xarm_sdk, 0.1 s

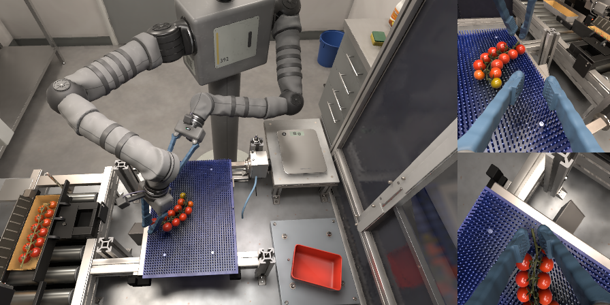R 509 -519 218, 12 -37 -92, -95 -30 0, 13. L 356 -386 239, 53 -76 -36, -82 -57 0, 28. Camera 890 -452 1033, -51 27 -82, 47 88 0
right.set_servo_cartesian([508.8, -519.0, 218.3, 180.0, -22.6, -72.4])
right.set_gripper_position(88)
left.set_servo_cartesian([355.9, -385.8, 239.0, -179.5, -68.9, -55.5])
left.set_gripper_position(195)

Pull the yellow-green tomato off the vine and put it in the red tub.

right.set_servo_cartesian([511.3, -523.1, 211.4, 179.8, -21.1, -67.1])
left.set_servo_cartesian([356.1, -385.8, 239.0, -179.6, -68.9, -55.5])
